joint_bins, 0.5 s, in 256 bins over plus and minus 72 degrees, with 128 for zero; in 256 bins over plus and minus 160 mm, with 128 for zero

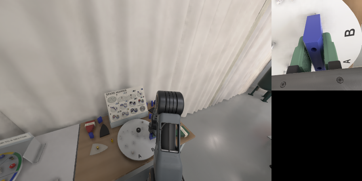R joints 30 32 124 0 24 60, 377 -180 922, 0 0 -100, -100 0 0, 22. Torso joints 594. Base. Camera 22 131 1643, 78 -33 -54, -39 -92 0

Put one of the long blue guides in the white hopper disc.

128 129 128 126 127 131 32 128 128 128 128
